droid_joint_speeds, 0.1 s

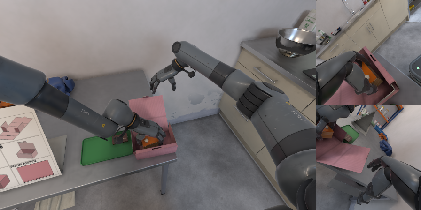R joints 62 39 -48 57 99 -70 -68, 700 -170 917, 10 0 -100, 9 100 1, 90, tips 16 -6 123, 28 100 125, 6 100 125, -17 100 121. L joints 109 29 -139 105 51 16 39, 454 -52 849, -1 0 -100, 11 99 0, 64, tips 17 -8 124, 27 -87 125, 6 -89 125, -16 -82 121. Torso joints 672. Base. Camera 130 -16 1427, 67 -14 -73, -21 -98 0

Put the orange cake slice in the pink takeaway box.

[0.02, -0.03, -0.01, -0.04, -0.01, 0.00, -0.01, 0.07, 0.000, 0.000, 0.000, 0.000, 0.000, 0.000, 0.000, 0.000, 0.000, 0.000, 0.000, 0.000, -0.20, -0.07, 0.02, -0.18, -0.01, 0.00, -0.07, 0.49, 0.000, 0.000, 0.000, 0.000, 0.000, 0.000, 0.000, 0.000, 0.000, 0.000, 0.000, 0.000, 0.000, 0.000, 0.000, 0.00]
